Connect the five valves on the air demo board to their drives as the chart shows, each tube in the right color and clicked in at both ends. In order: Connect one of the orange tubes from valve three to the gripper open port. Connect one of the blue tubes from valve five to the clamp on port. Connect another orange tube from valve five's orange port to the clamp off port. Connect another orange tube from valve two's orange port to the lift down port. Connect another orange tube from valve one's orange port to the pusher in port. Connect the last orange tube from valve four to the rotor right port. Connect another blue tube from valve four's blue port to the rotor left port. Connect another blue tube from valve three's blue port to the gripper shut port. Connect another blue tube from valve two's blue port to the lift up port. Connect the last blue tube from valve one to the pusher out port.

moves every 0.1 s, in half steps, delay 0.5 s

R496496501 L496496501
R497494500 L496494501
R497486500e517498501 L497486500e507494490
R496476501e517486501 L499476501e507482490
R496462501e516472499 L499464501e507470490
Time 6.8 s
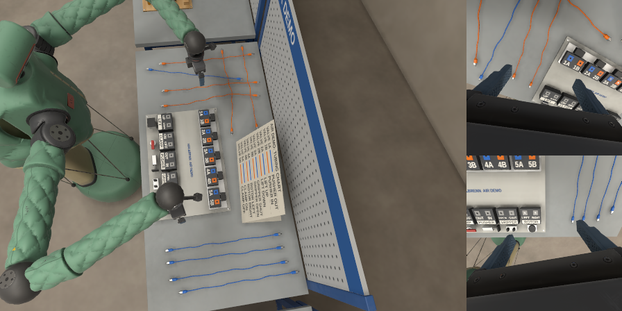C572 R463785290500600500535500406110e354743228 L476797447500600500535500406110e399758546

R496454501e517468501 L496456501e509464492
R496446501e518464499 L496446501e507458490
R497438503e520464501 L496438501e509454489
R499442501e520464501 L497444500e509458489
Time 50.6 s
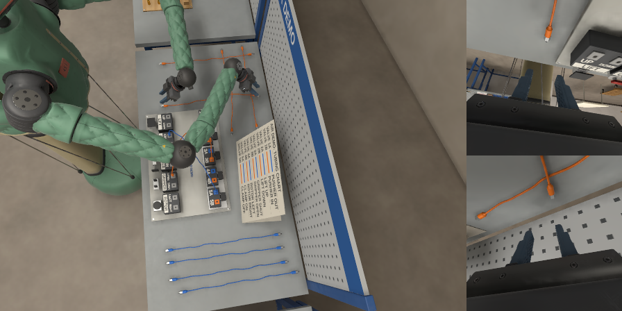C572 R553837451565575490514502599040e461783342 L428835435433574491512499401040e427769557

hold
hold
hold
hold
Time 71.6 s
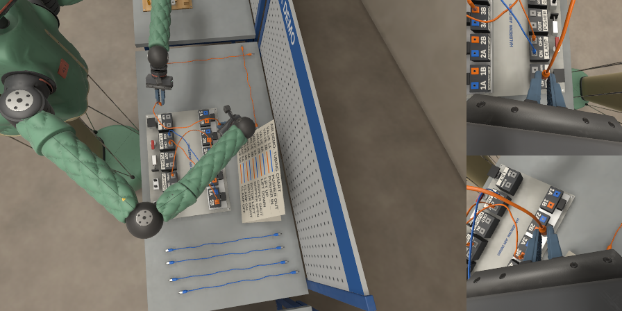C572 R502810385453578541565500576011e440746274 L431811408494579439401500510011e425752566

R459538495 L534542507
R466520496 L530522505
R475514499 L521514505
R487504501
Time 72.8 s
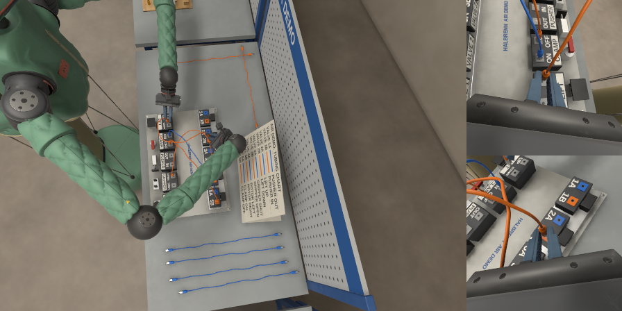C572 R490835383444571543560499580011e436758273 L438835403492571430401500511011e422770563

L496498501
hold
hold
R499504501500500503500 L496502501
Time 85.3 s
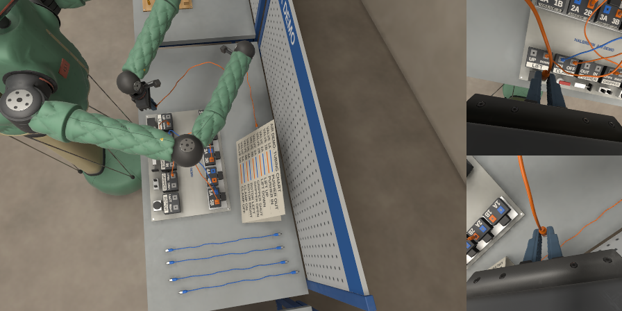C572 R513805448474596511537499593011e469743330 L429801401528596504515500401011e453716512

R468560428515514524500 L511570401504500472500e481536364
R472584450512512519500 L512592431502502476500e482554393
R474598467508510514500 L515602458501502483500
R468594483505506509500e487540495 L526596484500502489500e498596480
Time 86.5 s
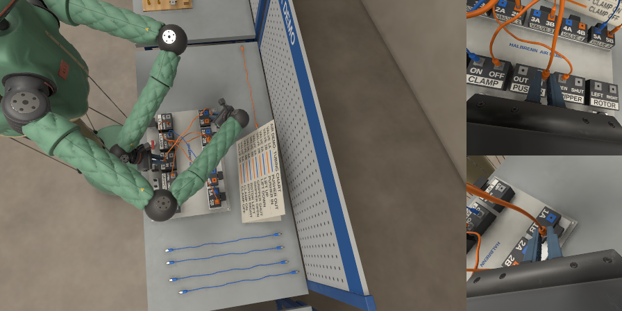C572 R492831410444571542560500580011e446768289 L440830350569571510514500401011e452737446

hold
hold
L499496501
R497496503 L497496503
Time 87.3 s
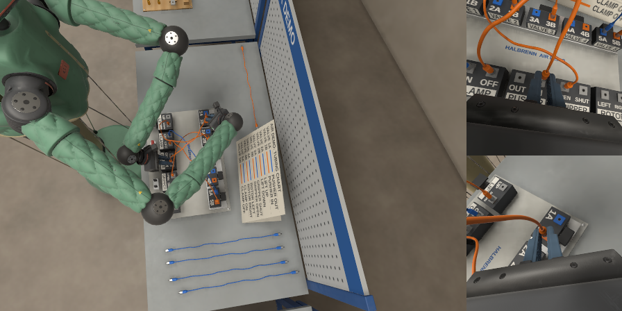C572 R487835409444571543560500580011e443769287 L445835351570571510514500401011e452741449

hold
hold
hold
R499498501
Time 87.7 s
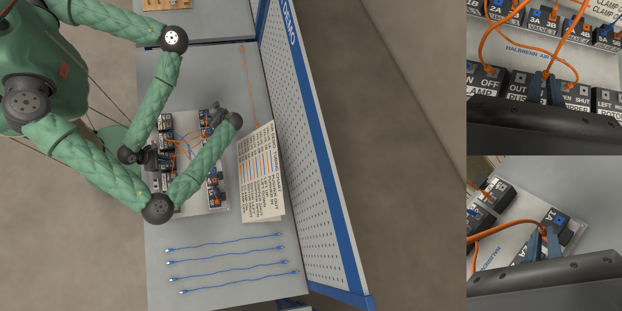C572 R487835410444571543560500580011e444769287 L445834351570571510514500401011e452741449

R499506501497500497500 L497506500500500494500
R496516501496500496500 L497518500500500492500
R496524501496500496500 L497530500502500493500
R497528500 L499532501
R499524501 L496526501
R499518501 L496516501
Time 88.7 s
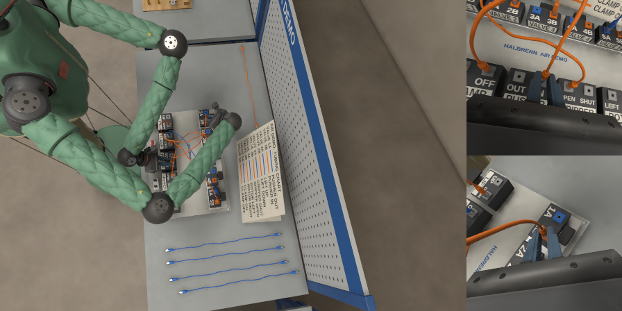C572 R487840410445573541560500580011e444771288 L445840351573568511514500401011e451745447

R499514501 L499510501
R499516501 L499508501
L499508501
R497512500
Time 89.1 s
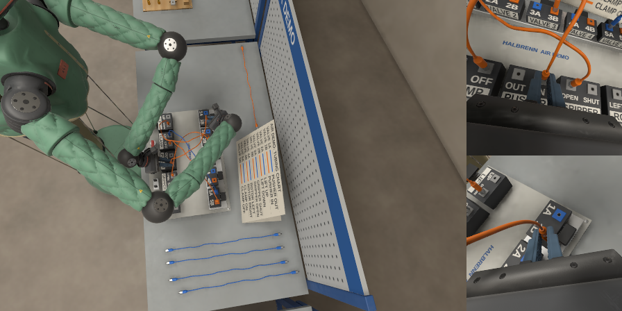C572 R487842410445572541560500580011e444772289 L445842351574567511514500401011e451747446

L499510501
R499514501 L500512503
hold
hold
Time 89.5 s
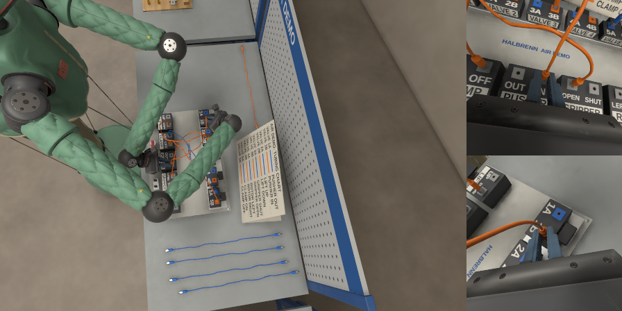C572 R487843410444572542560500580011e444773289 L445843351573567511514500401011e451747446

R497504500 L500502503e501514513
R497496500 L500494503e502518520
R497494500 L500492503e501518516
R497494500497500497513 L500492503500500500513
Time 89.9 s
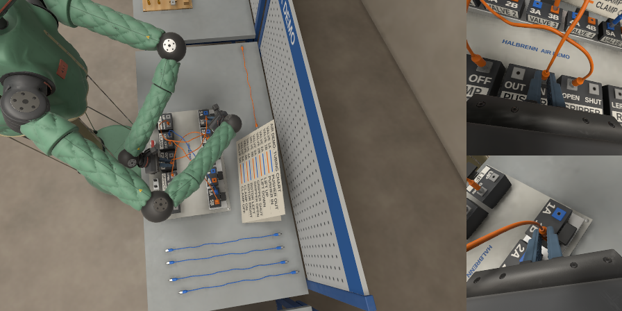C572 R487843410444572542560500580011e443773289 L445843351574567511514500401011e450748446

hold
hold
hold
R499496501500500500500 L496496501
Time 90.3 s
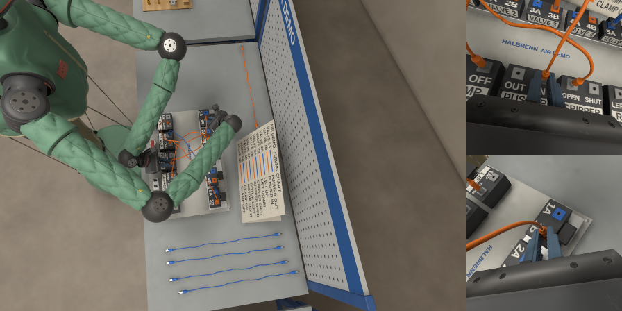C572 R487843410445572542560500580011e443773289 L445843351573568511514500401011e451749447

R506488497 L489488500e498524510
R513478490 L476478498e497542517
R526460481 L459462497e497532511
R539442471 L442448494e496506490
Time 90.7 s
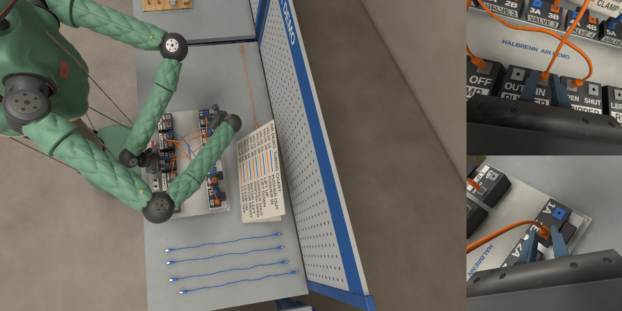C572 R487843410445573541560500580024e443772289 L445843351572568511514500401024e451750448

R552420462497500497500 L427428489499502501500e498488483
R556408461495500491500 L421414489498502507500e503462483
R550398475486504480500 L439400508498506524500e515452527
R540402493477506470500 L467396529496512539500e523458580
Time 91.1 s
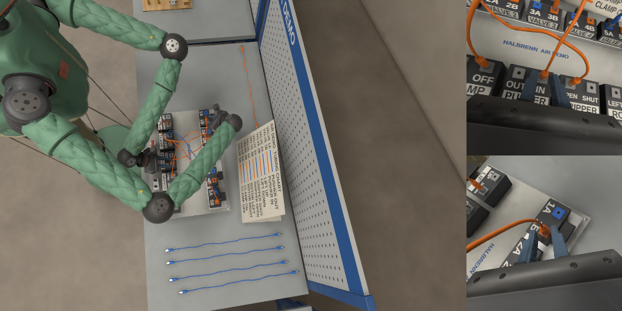C572 R488841409445573541560500580024e444772288 L443841350572568511514500401024e451754450

R535418505470508465500 L491404561494518547500e527470634
R534438509470510465500 L506420585497522547500e523480662
R531462509474512470500 L519438605499524542500e512486673
R530478505478512474516 L525454614502526537516e502486677
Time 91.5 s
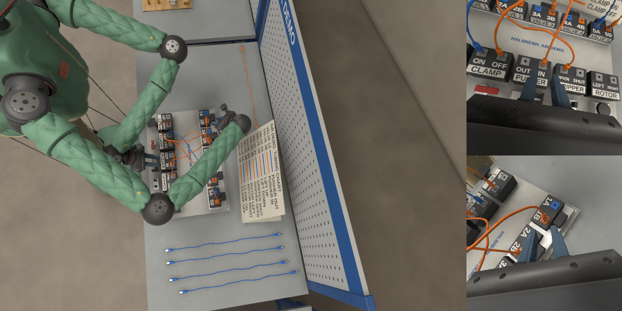C572 R498827401447575540560500580024e445764286 L430827349571570509513500401024e450751447

R530490502481512477500 L530468617502526531500e489490675
R530498502481514480500 L536476620502526528500e478490678
R528502507482514481500 L542484626503526527500e467492672
R527508508482512484500 L544490626506526524500e461490660
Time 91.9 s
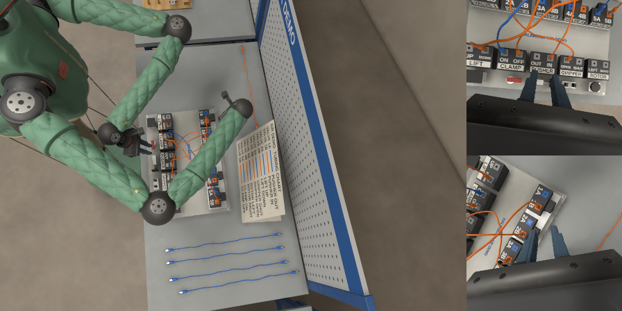C572 R506810400468591527565500576024e448749286 L427809359548588500501500400024e455743469

R528510507483512485500 L549498625508526523500e455498644
R528510507483512485500 L552500622506526521500e451494629
R525510506483512485500 L555504616506524521500
R524514505483512485500 L557510616508524520500
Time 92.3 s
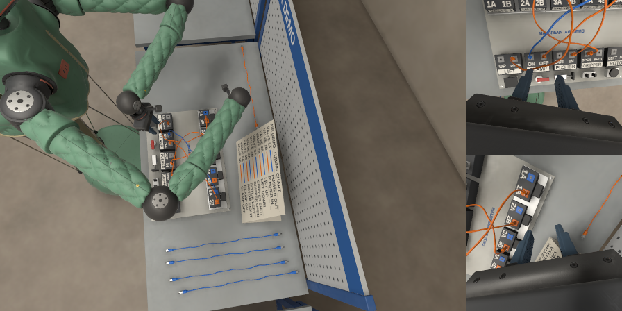C572 R513808401485598515572500570040e451744288 L433801382526596495483499401040e455740504

R527510505485512487500 L557510613509524519500
R527514505483512488500 L562514615511526517500
R527514505483512488500 L564516615511526517500
R525512506483512488500 L566518614512524516500e470492544
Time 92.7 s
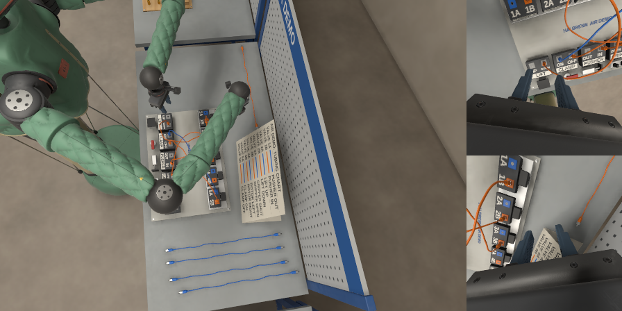C572 R520810402497600504578500563040e454741293 L444801407509599495465499406040e446738534

R525514506483512488500 L569522614512524516500
R525514506485512490500 L570524612514526515500
R524518505483512491500 L572526611514526515500
R525516506483512491500 L572524608515526513500
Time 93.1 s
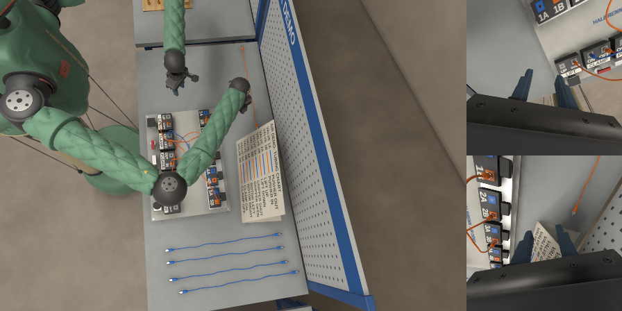C572 R525814403505600493583500556040e458741299 L457803431495600501449498414040e436737553

R525514506483512491500 L573526604515524513500e503494497
R524516505483512491500e523502566 L575528606517524512500
R525516504482512490500e522504567 L577530606517526512500
R524514505483510491500 L575530603517526509500
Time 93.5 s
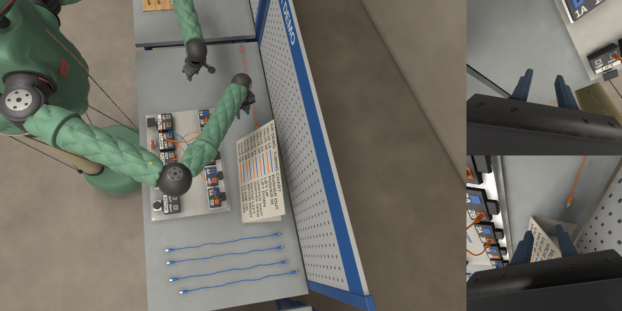C572 R531817404511597481587500549040e461740307 L471808453485598511435498424040e430735562

R522516506482512492500 L578532603517526509500
R524516505482512492500 L578532600518524508500
R525518506482512492500 L578534600518526508500
R525518504483512494500 L578536600520526506500e530514458
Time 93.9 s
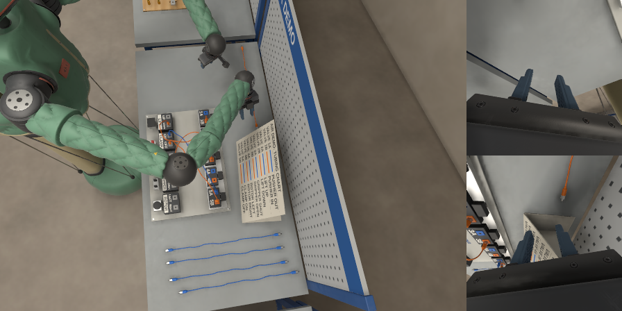C572 R537821405515594468591500541040e465741316 L487814475478595524422498437040e429734564

R524520505483512494500 L582536601520526506500e533514450
R523520504482512492500 L579536596521526505500e534516446
R523520504480512494500 L578536594521528505500
R518530502482512495500 L570544586520526503500
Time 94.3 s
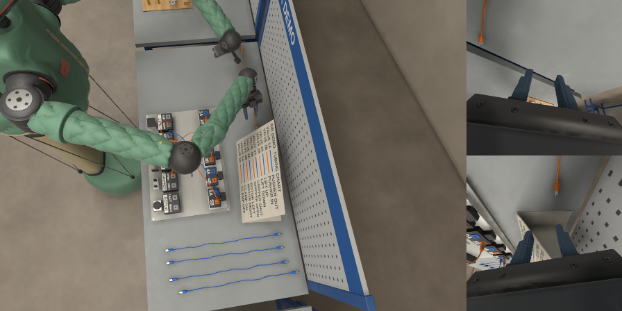C572 R542825406516588455594500533040e468741327 L504821497476589538413497451040e430734562

R520526503485510495500 L562540571518524502500
R513532502485508495500 L548540554518522499500
R506536500489506497500 L532540533516518499500
R501538499492504497500 L518540516510512499500
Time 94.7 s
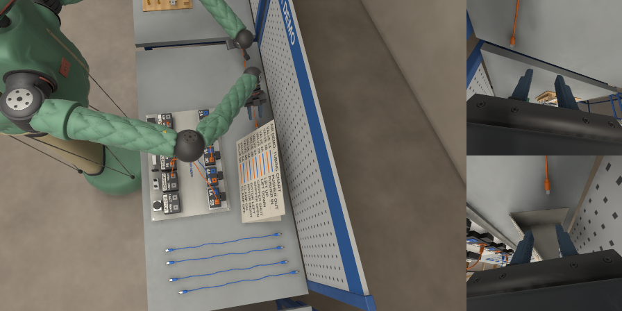C572 R548829408515581443597499525040e471743339 L521829518479582553406497467040e434734556

R502530496496502498500 L507532502
R499522499497502500500 L500520497503504497500
R499508499 L497508497e517520468
Le514516471
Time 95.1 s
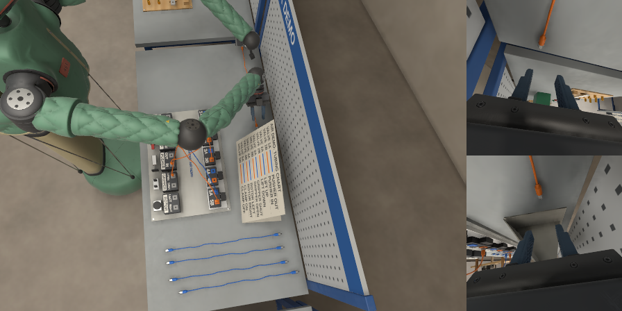C572 R552836408513573433598499518040e472749351 L533839533486574566402497483040e438740550

L500496497
hold
hold
hold
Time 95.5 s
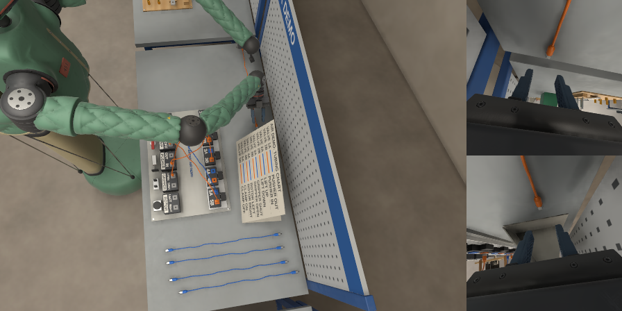C572 R553843408511570429599499515040e471754356 L536846536490571569401498488040e439744547

R499498496 L499496496
R497498494 L497496494
L497496494
hold
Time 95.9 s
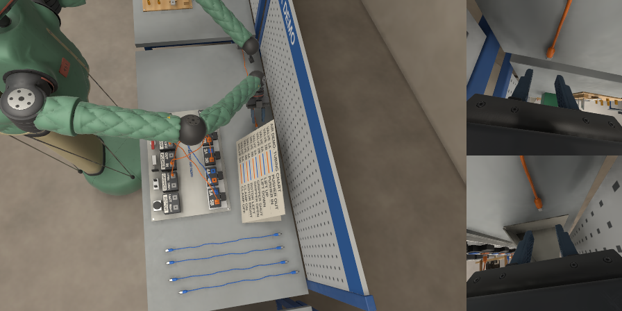C572 R553844408511570429599499515040e471754357 L536847536491571570401499489040e440744546

R497496497
hold
R497502497500500500481 L497500497500498500481
R497512497503500500500 L494508497
R497526497 L493518498503498500500
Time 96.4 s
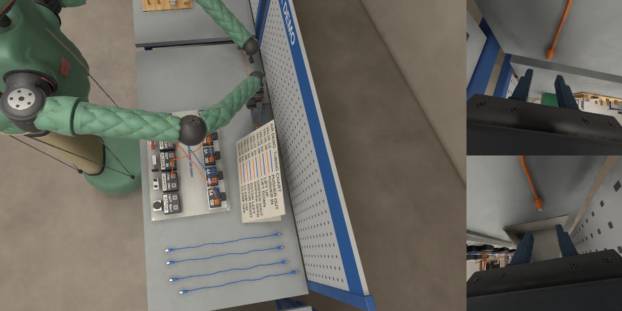C572 R553844408511570429599499515040e471754356 L536847536491571570401499489040e440744546

R497540497503502500500 L493528498503498500500
R497546500501502501500e491542549 L494532497501498499500
R499540499e491538549 L496530498
R497528500e492534544 L494522500
R496518498e492530538 L496512498
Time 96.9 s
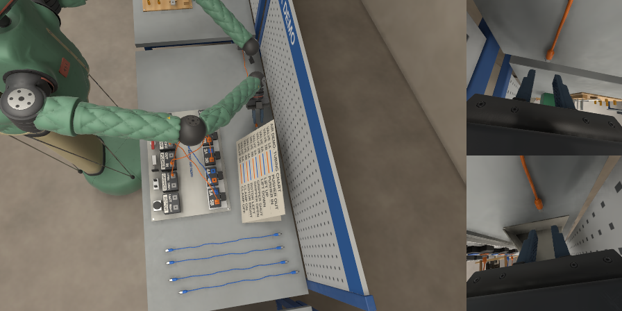C572 R553845408511570430599499515021e471755356 L536848535490571570401498488022e440745545

R496512498 L496506498
R497504497
hold
R497498497500500500479 L499496499501500499479
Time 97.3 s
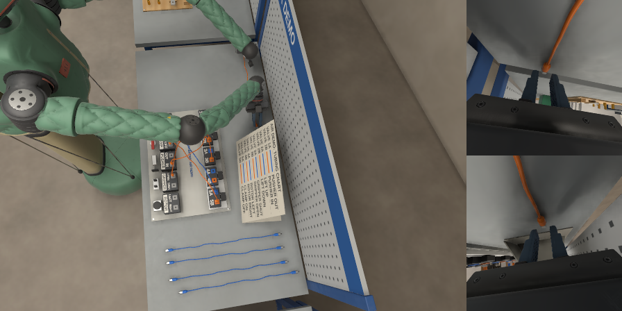C572 R553854408510571430599500514021e470760360 L535855535490570570401499486021e440750543

hold
hold
L497496497
hold
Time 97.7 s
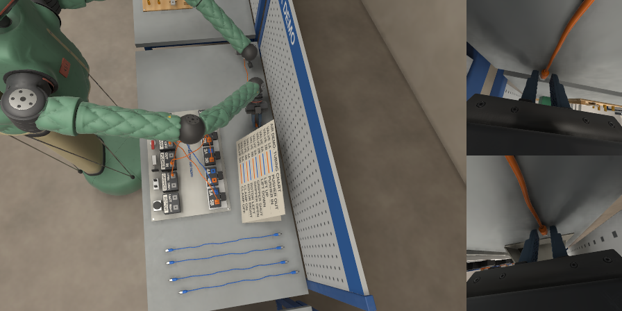C572 R553857408510571430599500514021e470762361 L535857536490570570401499486021e440751543

hold
R497486497 L497486497
R497472497 L497472497497500500500
R494450500503504500500 L497450497493502498500
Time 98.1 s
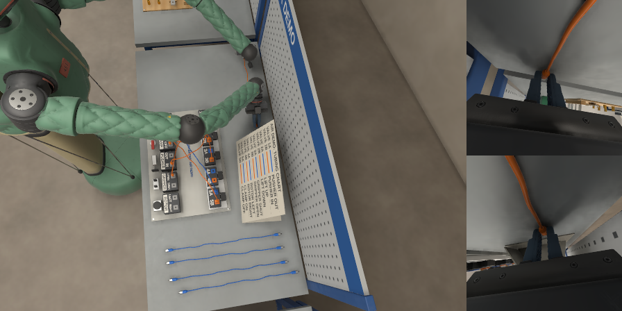C572 R553857408510571430599500514011e469762361 L535857536490570571401500486012e440751543

R489434505507506502500 L493436496487506498500e495470518
R476420515513512502500 L482430487476512498500
R461414523518518502500 L471430481465516498500
R450420528521522502500e503480483 L461442479458520499500
R447426528523524501500e502482479 L458450482455522499500
